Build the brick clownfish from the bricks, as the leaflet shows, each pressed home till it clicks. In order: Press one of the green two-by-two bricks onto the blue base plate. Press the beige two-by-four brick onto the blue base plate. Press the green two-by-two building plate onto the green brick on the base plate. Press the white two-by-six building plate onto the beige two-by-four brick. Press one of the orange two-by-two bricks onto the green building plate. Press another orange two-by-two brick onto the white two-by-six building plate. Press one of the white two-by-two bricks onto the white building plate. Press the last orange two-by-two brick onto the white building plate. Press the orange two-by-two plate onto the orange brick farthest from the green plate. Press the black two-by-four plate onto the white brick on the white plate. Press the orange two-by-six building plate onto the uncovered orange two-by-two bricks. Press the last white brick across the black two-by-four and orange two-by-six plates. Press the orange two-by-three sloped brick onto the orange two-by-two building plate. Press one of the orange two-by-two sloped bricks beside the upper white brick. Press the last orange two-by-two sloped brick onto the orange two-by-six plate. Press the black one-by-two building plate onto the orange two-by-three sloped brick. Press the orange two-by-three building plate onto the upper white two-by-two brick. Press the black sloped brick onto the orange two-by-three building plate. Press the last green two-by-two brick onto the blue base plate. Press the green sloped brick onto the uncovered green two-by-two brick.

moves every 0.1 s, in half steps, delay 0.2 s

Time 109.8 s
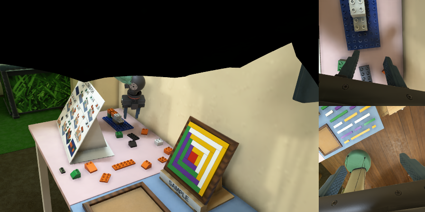C522 R529516313499600500536500407110e478513209 L476648570487596526595505530050e377524552

L584504413494566498500e567516473
L584502415497564497500e572514471
L579502417500560496500e570514470
L579500417502558494500e569516467
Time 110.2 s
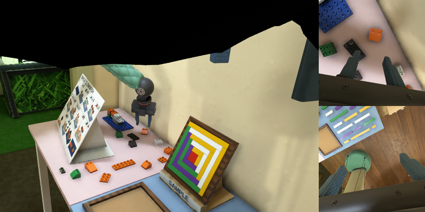C522 R528516313499600500536500407110e478513209 L496649551501597523598504479047e388526548

L575506420501552496500e573522463
L574510422501544496500e577524458
L570516429501534496500
L559520440501524496500
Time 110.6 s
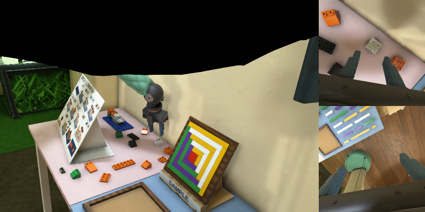C522 R529516312499600500536500407110e478513209 L510650536511597521584502445047e399527543

L537522461501514496500
L519520480501508498500
L504510495
hold
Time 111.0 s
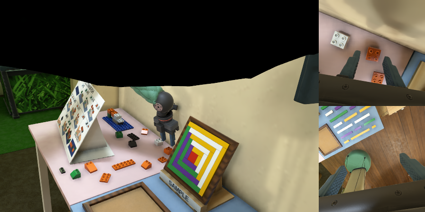C522 R529516312499600500536500407110e478513209 L525655521518597519569501427047e410532536

hold
L497498501
hold
hold
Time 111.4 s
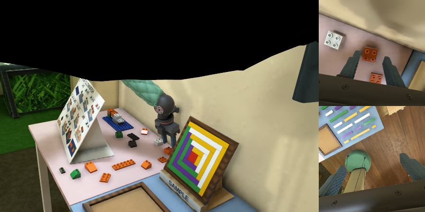C522 R528516312499600500536500407110e478513209 L525657520518596519568501426047e411533535

L497498501
L497498503
hold
L495498502
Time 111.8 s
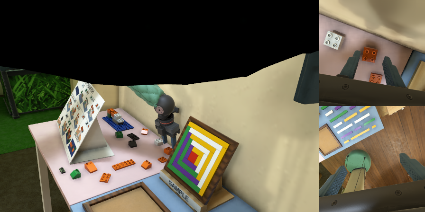C522 R529516312499600500536500407110e478513209 L526657520518596519568501426047e411533535

hold
hold
L497508503
L496518505
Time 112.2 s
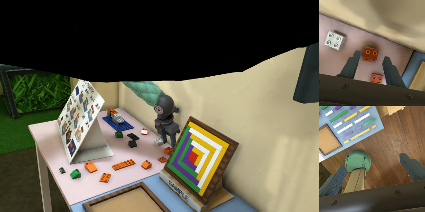C522 R529516312499600500536500407110e478513209 L525657521518596519568501427047e411533535

L497528503e519520480
L497528501
L496522500
L495514502
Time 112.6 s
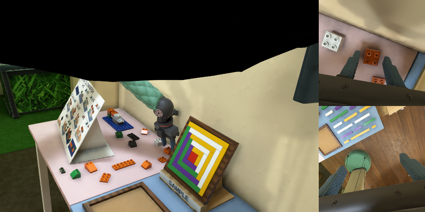C522 R529516312499600500536500407110e478513209 L525661521518596519568501426047e412535534

L497504501
hold
hold
L497498501500500500460
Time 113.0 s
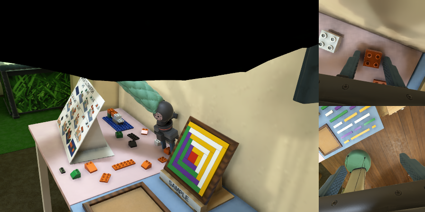C522 R529516312499600500536500407110e478513209 L525664521518596519568501427047e413537533

L497498501500500500460
L497498501500500500460
L496498500500500500490
L496498500500500500490
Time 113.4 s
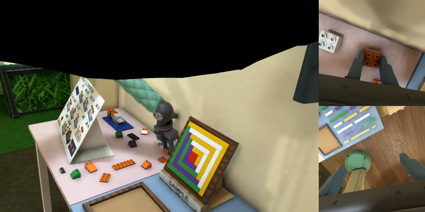C522 R529516312499600500536500407110e478513209 L525664521518597519568501427031e413537533

L497498501500500500490
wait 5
L497484503
L493470508
L477458525
L456454545e463476528
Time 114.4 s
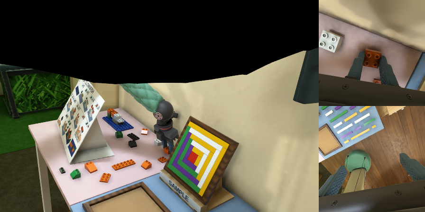C522 R529516312499600500536500407110e478513209 L525664521518597519568502426030e412537533

L435456564e448470537
L424466571e440474536
L421472574e439480534
L422478572498496499500e436482530
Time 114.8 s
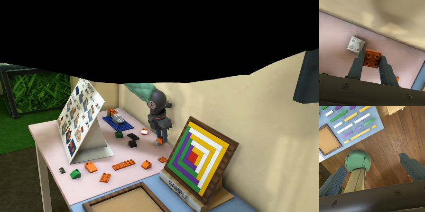C522 R529516312499600500536500407110e478513209 L515655531518596519568502426030e403530540

L424484571497482501500e445490523
L427486568495466502500e452494517
L428488566494450504500e462496513
L431488559494440504500
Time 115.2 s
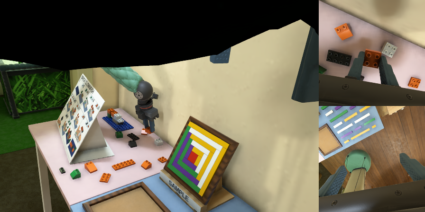C522 R528516312499600500536500407110e478513209 L500650546517597519574501432030e388525548

L438486553495436502500
L440486552497434503500
L443488550499434504500e488502502
L446488547500434504500e496498500
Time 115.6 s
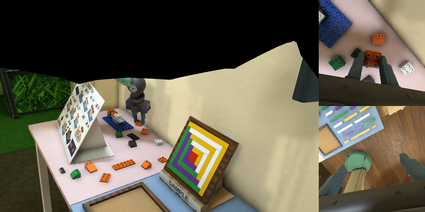C522 R529516313499600500536500407110e478513209 L487648558507598520595500469030e377524552

L448488548503434503500e496498500
L446490547504434501500e491506501
L440492552506436502500e493504501
L437494554506442502500
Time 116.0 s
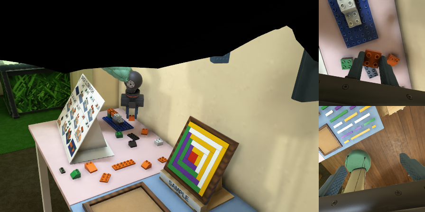C522 R529516313499600500536500407110e478513209 L476647568495598520599502515030e372522553

L445500551506454502500
L452508545506464502500
L467522530504478500500
L478532517504488500500
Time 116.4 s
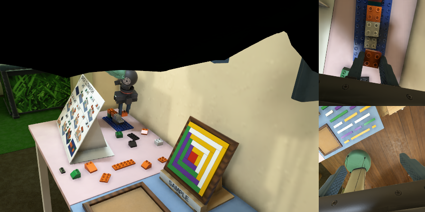C522 R528516313499600500536500407110e478513209 L465647579485597520586502551030e367522554

L490530504502494501500
L500520500
L501510498
L499502497
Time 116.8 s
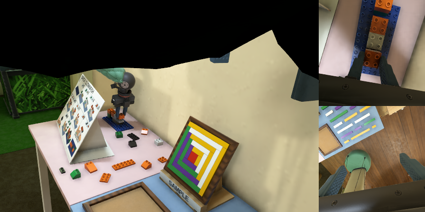C522 R529516313499600500536500407110e478513209 L461653583483596520581502559030e367525554

hold
hold
hold
hold
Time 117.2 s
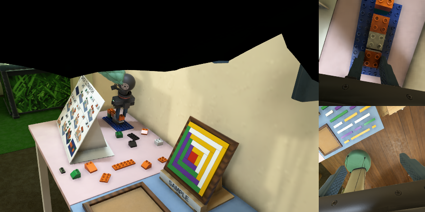C522 R528516313499600500536500407110e478513209 L461654583483596520581502559030e367526553

L499496497
L499494497
hold
hold
hold
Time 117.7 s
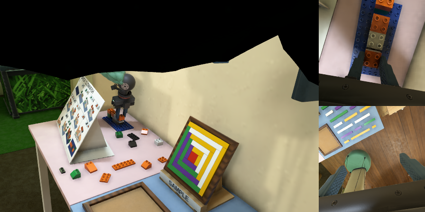C522 R529516313499600500536500407110e478513209 L461654582483596520581502559030e367526553

L497500501
L497502503
L497502503
L497500503
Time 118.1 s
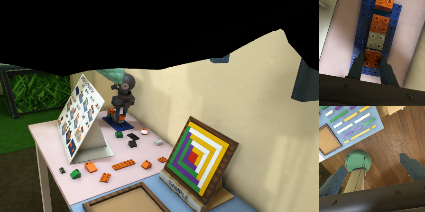C522 R528516313499600500536500407110e478513209 L461654583483596520581502559030e367526553

L496500500
L496500500
L498500499
hold
